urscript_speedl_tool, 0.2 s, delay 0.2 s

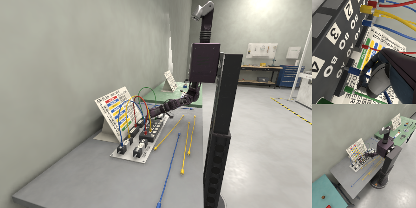R -46 454 1059, -58 56 59, -71 0 -70, 0, tips 14 31 90, 16 45 92, 6 38 53, -9 37 47, -19 35 43. Base. Camera 541, 1 31 95, 100 -2 0

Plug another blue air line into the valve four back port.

speedl(in_tool([0.002, -0.001, 0.001, 0.00, 0.00, 0.00]), a=5)
rq_move(255)
set_thumb([0.000, 0.000, 0.000])
set_index([0.000, 0.000, 0.000])
set_middle([0.000, 0.000, 0.000])
set_ring([0.000, 0.000, 0.000])
set_little([0.000, 0.000, 0.000])
set_base([0.000, 0.000, 0.00])
